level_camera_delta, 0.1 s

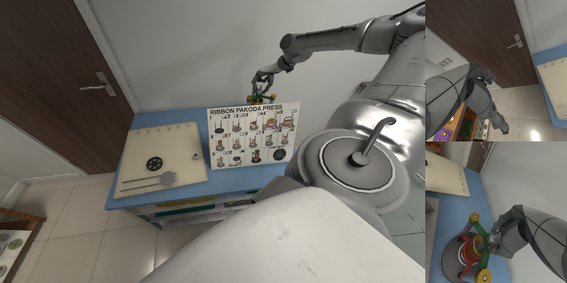R 256 412 694, 0 100 1, -85 0 53, 25, tips 15 30 134, 26 72 135, 7 71 135, -11 44 71. L -560 176 176, 0 100 0, 57 0 -82, 104, tips 9 10 133, 25 -112 135, 7 -113 135, -11 -113 131. Base. Head -35 50. Camera 641, 0 77 64, 100 0 0

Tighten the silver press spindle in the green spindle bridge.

R501500500499512499483t501511497i499494499m500496499r500500498 L500500500500500500500 B500500500 E500500
